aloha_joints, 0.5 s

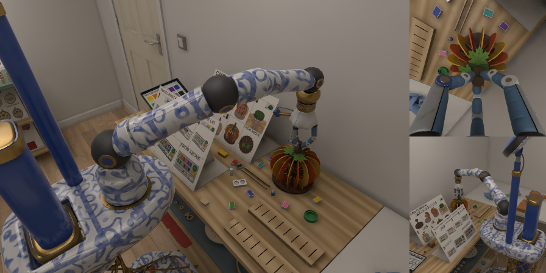R joints 36 61 39 52 -35 76 -6, 642 -208 187, 0 0 -100, 100 2 0, 10, tips 0 -13 145, 12 6 145, -12 5 145. Torso joints 589. Base. Camera -58 -645 821, 45 66 -60, 80 -60 -6
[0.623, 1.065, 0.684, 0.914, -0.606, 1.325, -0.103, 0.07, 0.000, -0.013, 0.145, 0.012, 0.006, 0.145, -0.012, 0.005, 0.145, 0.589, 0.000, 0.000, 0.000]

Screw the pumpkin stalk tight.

[0.621, 1.063, 0.673, 0.922, -0.597, 1.314, -0.050, 0.00, 0.000, 0.000, 0.138, -0.006, -0.003, 0.134, 0.005, -0.003, 0.134, 0.589, 0.000, 0.000, 0.000]
